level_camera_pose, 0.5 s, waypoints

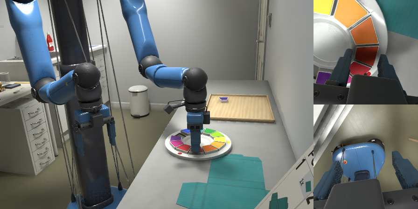R -211 386 767, 0 100 0, -83 0 -55, 94. L 106 430 827, 0 100 -1, -18 0 -98, 49. Camera 474, -2 32 95, 100 6 0
R447597442500600500417500445094 L527608457500600499482500402049

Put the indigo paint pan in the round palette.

L528602461500600500482500402052
